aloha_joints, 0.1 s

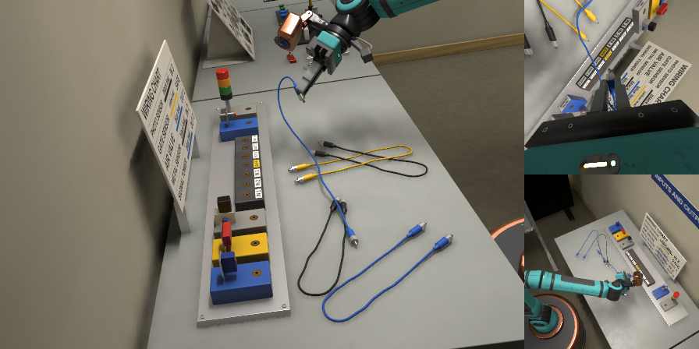R joints 49 -6 114 57 58 -33, 574 -352 174, 77 19 -60, 35 67 66, 13. Camera 1005 703 627, -24 -83 -50, -93 35 -14
[0.859, -0.105, 1.988, 0.994, 1.009, -0.583, 0.11]

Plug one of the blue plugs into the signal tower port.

[0.907, -0.050, 1.954, 1.045, 0.953, -0.783, 0.00]
